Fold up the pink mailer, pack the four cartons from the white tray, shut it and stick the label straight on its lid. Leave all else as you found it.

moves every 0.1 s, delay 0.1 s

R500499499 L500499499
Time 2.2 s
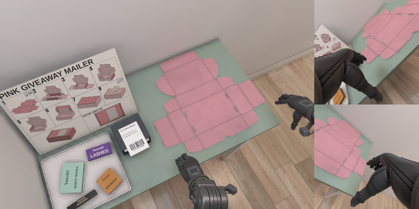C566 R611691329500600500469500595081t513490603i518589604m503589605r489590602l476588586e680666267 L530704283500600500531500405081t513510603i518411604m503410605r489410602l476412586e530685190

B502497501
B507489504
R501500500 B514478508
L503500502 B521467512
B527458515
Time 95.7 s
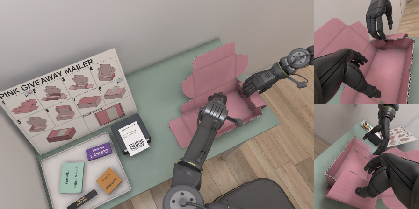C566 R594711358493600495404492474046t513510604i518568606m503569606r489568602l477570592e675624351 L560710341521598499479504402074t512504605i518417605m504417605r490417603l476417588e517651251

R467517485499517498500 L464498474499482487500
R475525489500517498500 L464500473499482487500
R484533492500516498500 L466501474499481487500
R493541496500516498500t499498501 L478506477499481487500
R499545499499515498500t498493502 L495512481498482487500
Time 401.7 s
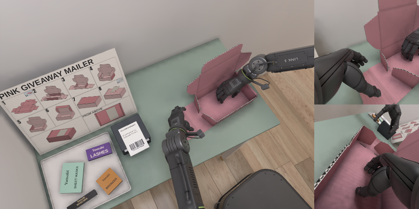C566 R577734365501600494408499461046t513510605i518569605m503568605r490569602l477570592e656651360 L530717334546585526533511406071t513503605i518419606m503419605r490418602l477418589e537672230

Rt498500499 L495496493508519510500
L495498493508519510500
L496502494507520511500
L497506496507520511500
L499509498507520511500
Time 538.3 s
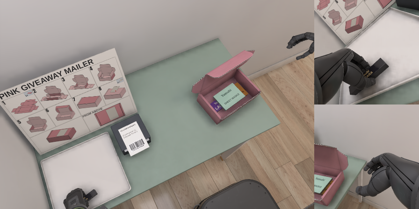C566 R632690393443578476452491587042t513512605i518567605m503567605r490567602l477569592e717647328 L435733264500600500557500418017t513480605i518449606m503450606r489450602l477450592e494644209

Lt501482495i499506497m500502498
Lt501479493i499509496m500504498r501503499
Lt501481494
Li500511496m501505498l500501500
L501497500
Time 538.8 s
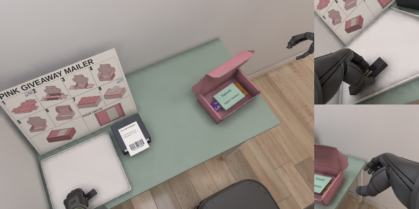C566 R632690393443578476452492587042t513512605i518567605m503567605r490567602l477569592e717647328 L435733263500600500557500418015t513476604i517448605m503449605r490450602l477452592e494644209

L501490500
L501479500
L501462500
L502449500
L502440499
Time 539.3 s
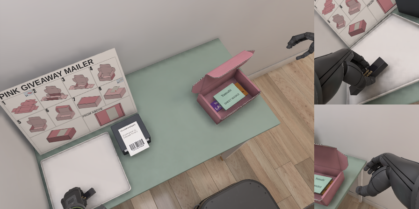C566 R632690393443578476452492587042t513512605i518567605m503567605r490567602l477569592e717647328 L435725264500600500557500418015t514476604i518449605m504449605r490451602l477453592e495641206

L501440498
L500457498
L500478499
L500493500
hold
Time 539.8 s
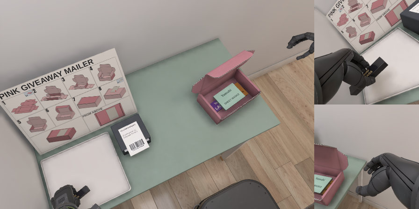C566 R632690393443578476452491587042t513512605i518567605m503567605r490567602l477569592e717647328 L435706263500600500557500418015t514476605i518449605m504449605r490451602l477453592e499639195

hold
L522499512
L543499525
L556498535
L559498536
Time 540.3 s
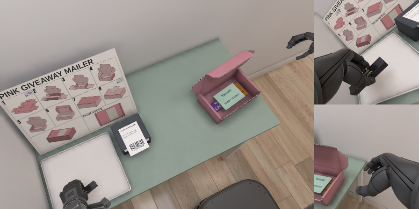C566 R632690393443578476452491587042t513512605i518567605m503567605r490567602l477569592e717647328 L441706267500600500557500418015t514476605i518449605m504449605r490451602l477453592e500639194

L559499536
L559499536
L559500537t499481494m500504499
L559500537
L559500537
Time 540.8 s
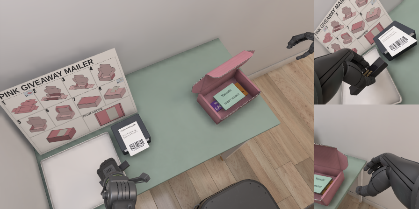C566 R632690393443578476452492587042t513512605i518567605m503567605r490567602l477569592e717647328 L470706285499600500557500418015t513476605i518449605m504449605r490451602l477453592e499639195

L559498537
L559498536
L558500536e487496546
L558501536e490497552
L559501536
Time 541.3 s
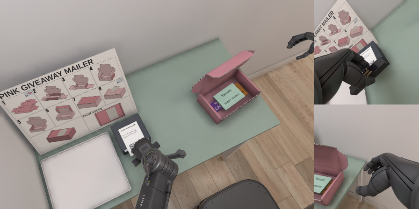C566 R632690393443578476452491587042t513512605i518567605m503567605r490567602l477569592e717647328 L495706302500600500557500418015t513476605i518449605m504449605r490451602l477453592e494638210

L559501536
L558499536
L557499536e505503565
L557500536e511502568
L557502537
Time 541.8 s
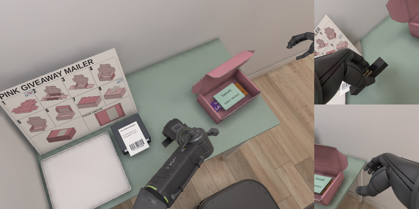C566 R632690394443578476452492587042t513512605i518567605m503567605r490567602l477569592e717647328 L521707319500600500557500418015t513476605i518449605m504449605r490451602l477453592e492639237

L557502538e524499571
L556503539e531490572
L555503540e539480571
L554504540e546482567
L553505540e552483562
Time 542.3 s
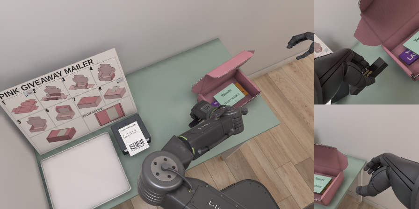C566 R633690394443578476452492587042t513512605i518567605m503567605r490567602l477569592e717647328 L546708337500600500557500418015t513476605i518449605m504449605r490451602l477453592e503636268

L553506540e552495553
L553505541e552503545
L550507544e552514539
L545510547e553519533
L535518546e551526527
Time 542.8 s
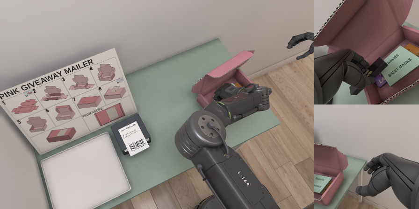C566 R633690394442578476452492587042t513512605i518567605m503567605r490567602l477569592e717647328 L569712356500600499557500418015t513476605i518449605m504449605r490450602l477453592e526634292

L526527540e545534519
L514528525e529531509
L505524510
L499517501
L498512499e503515499
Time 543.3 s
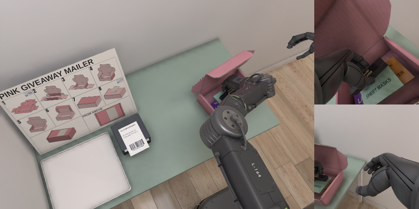C566 R633690394442578476452491587042t513512605i518567605m503567605r490567602l477569592e717647327 L578722369500600499557500418015t513476605i518449605m504449605r490450602l477453592e543646299

L498510499e501515498
L499508498e500515497
L499505498
hold
hold
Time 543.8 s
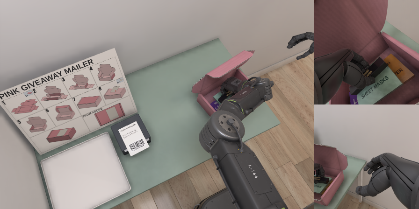C566 R633690394442578476452491587042t513512605i518567605m503567605r490567602l477569592e717647327 L578726369500600500557500418015t513476605i518449605m504449605r490450602l477453592e543651299

hold
hold
Lt501481494i499510497m500505498r500504498
L498499498
hold
L498499498
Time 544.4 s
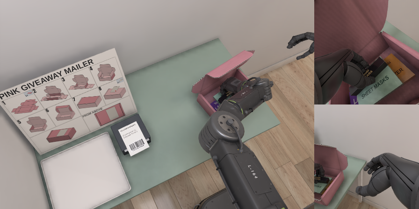C566 R633690394442578476452491587042t513512605i518567605m503567605r490567602l477569592e717647328 L578726369500600500557500418015t514476605i518448606m503449605r490451602l477453592e543651298

L499499498
Lt500482494r500502499
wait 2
L500499497t500491498i500505499m500502499r500501500
L501499496t500501500i500501500m500501500r500501500
Li500499500m500499500r500499500l500499500
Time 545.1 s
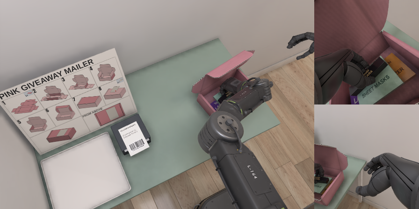C566 R633690394442578476452491587042t513512605i518567605m503567605r490567602l477569592e717647328 L577726369500600500557500418015t514476605i518448606m503449605r489451602l477453592e542651298

Lt500501500i500498500m500498500r500498500l500498500
Lt500501500i500497500m500497500r500497500l500497500
Lt500502500i500497500m500497500r500497500l500496500
Lt500507500i500492500m500491500r500491500l500489500
Lt499506500i500492500m500490500r500490500l498486500
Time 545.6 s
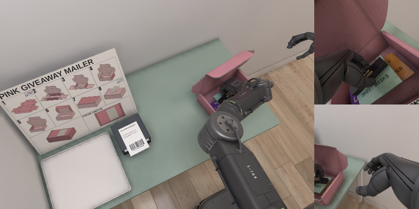C566 R633690394442578476452491587042t513512605i518567605m503567605r490567602l477569592e717647328 L578726368500600500557500418022t514480605i518444606m503445606r489447602l477449592e542651298

Lm500493500r500491500l499488500
Ll501493500
hold
hold
L500494498
L499486497
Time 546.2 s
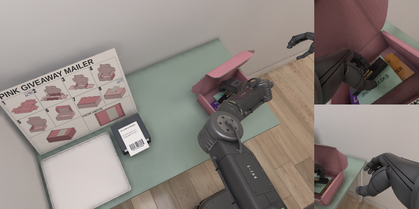C566 R633690394442578476452491587042t513512605i518567605m503567605r490567602l477569592e717647328 L578726368500600500557500418036t513485605i518437606m503437606r489437602l477434592e542651298

L496473490502500497500
L491462479506501494500
L480462466508501491500e447476476
L470468457509502490500e439479465
L461478454509502490500e437486455
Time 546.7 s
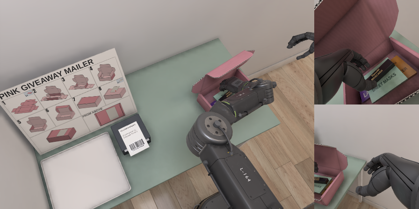C566 R633690394442578476452491587042t513512605i518567605m503567605r490567602l477569592e717647328 L575715363505600506556502417036t513485605i518437606m503437606r489436602l477434592e531645294

L457484455509502490500e440494447
L455487456508502489500e445496441
L454486458508502489500e450496435
L452483463508502489500e456496430
L449480469509501490500e463494428
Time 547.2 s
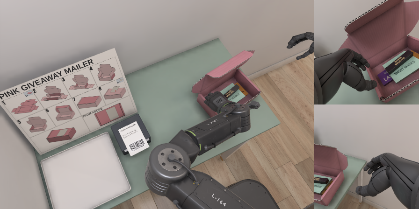C566 R633690394442578476452491587042t513512605i518567605m503567605r490567602l477569592e717647328 L557706344521596520554505416036t513485605i518437606m503437606r489436602l477434592e505641271

L447479474509501490500e471493428
L445479478509502490500e479491431
L445476481509502490500
L445474481509502490500
L445473481509502490500
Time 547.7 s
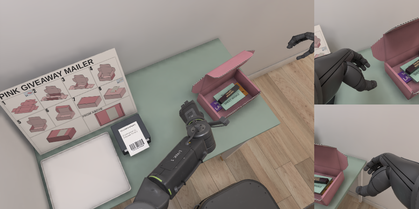C566 R633690394442578476452491587042t513512605i518567605m503567605r490567602l477569592e717647328 L535697334536588532553509416036t513485605i518437606m503437606r489436602l477434592e493637239

L445474481509501490500
L459481486508501492500
L478489492
L493496498
hold
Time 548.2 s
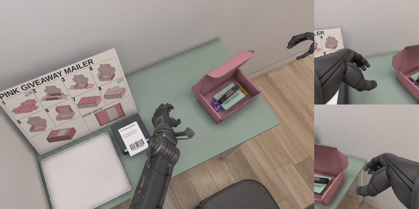C566 R632690393443578476452491587042t513512605i518567605m503567605r490567602l477569592e717647328 L515687327548578541552512416036t513485605i518437606m503437606r489436602l477434592e492635219

hold
hold
B500494504
B501481513
B503465523
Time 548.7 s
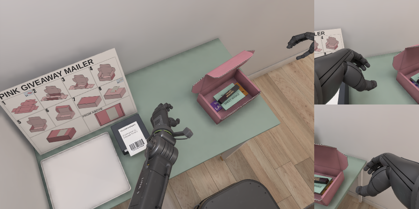C566 R632690394443578476452491587042t513512605i518567605m503567605r490567602l477569592e718647328 L515687327548578541553512416036t513485605i518437606m503437606r489436602l477434592e493635219

B504454531
B504448535
B504449534
B504455530
B503467522
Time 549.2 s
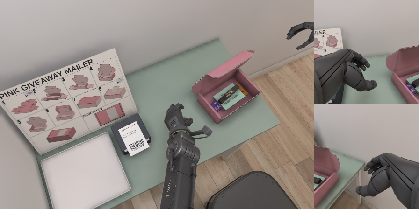C566 R636690407445578470443492581042t513512605i518567605m503567605r490567602l477569592e726647350 L526687328542578546562512422036t513485605i518437606m503437606r489436602l477434592e515635217

B501482512
hold
hold
hold
hold
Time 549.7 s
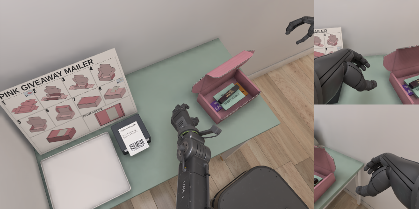C566 R635690411447578468439491579042t513512605i518567605m503567605r490567602l477569592e729647359 L529687328541578548565512425036t513485605i518437606m503437606r489436602l477434592e524635217

hold
hold
hold
hold
R483491490500506499500 L498491518t500501500i500498500m500498500r500498500l500499500
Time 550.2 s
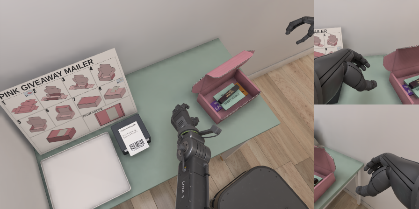C566 R636690411447578468439492579042t513512605i518567605m503567605r490567602l477569592e729647359 L530687328541578547565512425036t513485605i518437606m503437606r489436602l477434592e524635217

R466484483500511499500 L497482539499499499500t500503500i500497500m500496500r500496500l500497500
R454477478501515500500 L497476554
R451475477501515500500 L499477555499499499500
R451473476501516500500 L507493549499499499500
R452477476501516500500 L515511540499498499500e500505546
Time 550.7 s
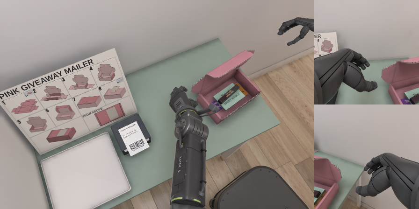C566 R622684405444579476451492587042t513512605i518567605m503567605r490567602l477569592e726645362 L528681344542578547565510425042t513488605i518434606m503433606r489433602l477431592e522630233

R453495481501517501500 L514516525
R457513486501516501500 L508510512500499500500
R471518491501511501500
R486510496
hold
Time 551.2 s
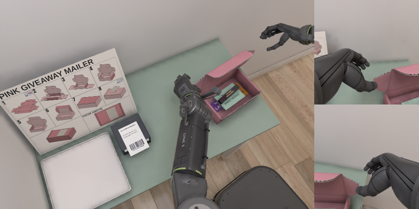C566 R602683398440579490472491596042t513512605i518567605m503567605r490568602l477569592e711651368 L532685355542578546567508426042t513488605i518434606m503433606r489433602l477431592e522632245

R501500499500501500500
hold
hold
hold
hold
R501500499
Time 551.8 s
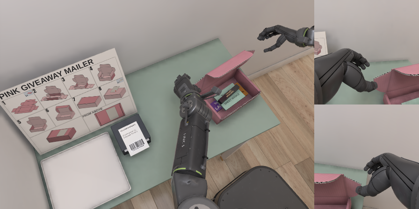C566 R601684398440579492475491596042t513512605i518567605m503567605r490568602l477569592e709652369 L532684355542578546567508426042t513488605i518434606m503433606r489433602l477431592e522632245

R502500499 L502499499
hold
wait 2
R496507499 L505507503
R490513499 L508513506
R486519498 L511519509
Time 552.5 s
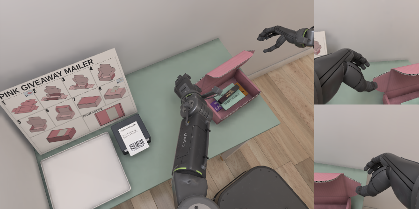C566 R601685398440579492475491596042t513512605i518567605m503567605r490568602l477569592e709652368 L533685355542578546567508426042t513488605i518434606m503433606r489433602l477431592e522632245

R485519497 L511519510
R485520496 L511519510
R486519497 L511518510
R487520497 L511518510
R487519497 L511518511
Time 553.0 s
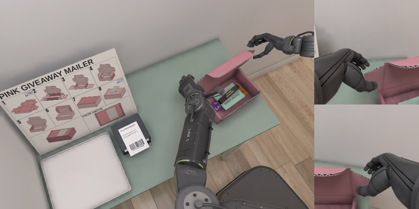C566 R594694397440579491474491596042t513512605i518567605m503567605r490568602l477569592e703658369 L538694360542578546567508426042t513488605i518434606m503433606r489433602l477431592e522639251

R491513498 L507513507
hold
hold
hold
L501499499
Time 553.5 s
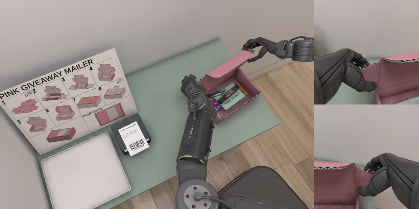C566 R591699397440579492474491596042t513512605i518567605m503567605r490568602l477569592e699661369 L540698363542578546567508426042t513488605i518434606m503433606r489433602l477431592e524644254

hold
Rt500505500i500495500m500495500r500495500l500497500 Lt500494500i500507500m500506500r500505500l500505500
hold
Ri500495500m500495500r500495500l500497500 Lt500494500i500507500m500506500r500505500
Rt500504500i500496500m500495500r500495500l500497500 Lt500495500i500508500m500506500r500505500l499504500
Rt500504500i500496500m500495500r500495500l500497500 Lt500495500i500508500m500506500r500505500l499504500
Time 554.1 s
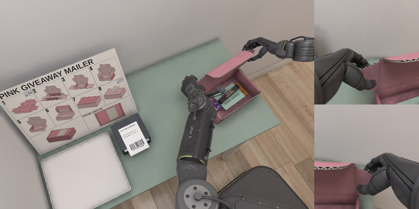C566 R591698397440579492474491596033t513516605i518562605m503562605r490563602l477566592e699661369 L540698363542578546567508426030t513483605i518441606m503439606r489437602l477436592e524644254

Rt500504500i500496500m500495500r500495500l500497500 Lt500495499i500508499m500506499r500505500l500505500
Rt500505500i500496500m500495500r500495500l500496500 Lt500495499i500508499m500506499r500505500l500505500
Rt500505500i500496500m500495500r500495500 Lt500496500i500507500m500505500r500505500l500505500
Rt499505500i500496500m500495500r500495500l500496500 Li500505500m500504500r500505500l500505500
Rt499505500i500496500m500495500r500495500l500495500 Lt500497500i500506499m500505500r500505500l500505500
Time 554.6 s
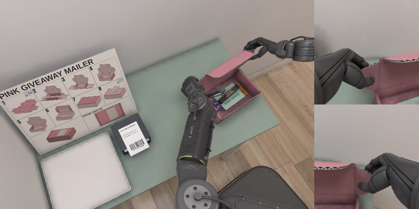C566 R591698397440579492475491596019t513523605i518555605m503554605r490555602l477561592e699661369 L540698363542578546567508426012t513475604i518453606m503448605r489445602l477443592e524644254

Rt500505500i500496500m500495500r500495500l500495500 Lt500495500i500501499m500505500r500505500l500505500
Rt500505500i500496500m500495500r500495500l500494500 Lm500505500r500505500l500505500
Rt500506500i500496500m500495500r500495500l500494500 Lt500495500m500505500r500505500l500505500
Rt500506500i500496500m500495500r500495500l500494500 Lt499495500m500505500r500505500l500505500
Rt500506500i500496500m500495500r500495500l500494500 Lt499495500m500501500r500505500l500505500
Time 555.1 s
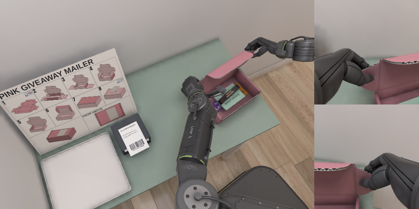C566 R591698397440579492475491596005t513530605i518549605m503546605r490547602l477553592e699661369 L540698363542578546567508426002t513470605i518455605m503455605r489453602l477451592e524644254

Rt500501499i500495500m500499499r500499500l500494500 Lt500493498i499503499m500502499r501506500l500506500
Ri500495500l500495499 Lt502482491i499509496m501505496r501503499
Rt501510497i499498499m501496498r500498499l500493499 Lt504472484i499515493m501509495r501506497
Rt502523492i499493496m501492497r500497498l500495500 Lt504470483m501509495r501506497
Rt504532485i499487493m501490496r500496498 Li500514493l500501500
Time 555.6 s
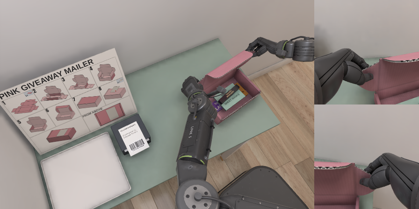C566 R591698397440579492474491596000t513532605i518545606m503545605r490545603l477543592e699661369 L540698363542578546566508426000t513467604i516457604m504457605r489457603l477458592e524644254

Rt504533482i499484492m501489495r501495498 Lt504472485i502515493
Rm501488494 Lr501504498
hold
Ri499483491m499488493 L501499499
hold
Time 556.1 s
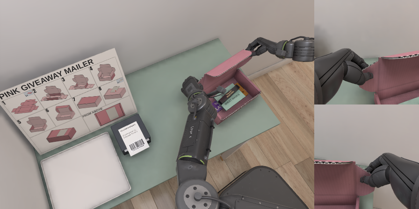C566 R591699397440579492474491596000t514535605i516546605m506544606r490543602l477540592e699661369 L540698363542578546567508426000t514466604i517456605m504457605r489458602l477459592e524644254

hold
hold
hold
R501498499
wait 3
Le501514496
Rt502532482i498484492m498487493 Le503527494
Le505535492
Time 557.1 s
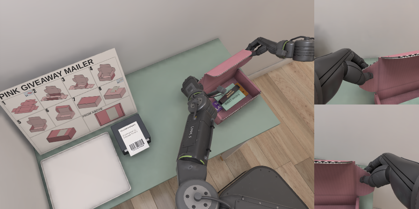C566 R591698397440579492474491596000t514535605i518545605m507544606r490543602l477540592e699661369 L540698363542578546566509426000t514466604i517456605m504457605r489458602l477459592e524645254

R500498499 Le507537492
Rm502490495 Lt502473485e509537492
Le512539495
Le515540497
Rm500488493 Le518541499
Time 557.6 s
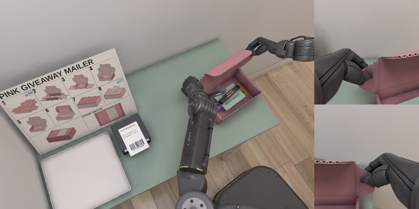C566 R591698397440579492474491596000t514535605i518545605m504544606r490543602l477540592e699661369 L540698363542578546566508426000t514466604i517456605m504457605r489458602l477459592e527660250

R501499499 Le520540501
Re499506498 Le517531502
Rm502490495e499518493
Re498529488
Re496535484
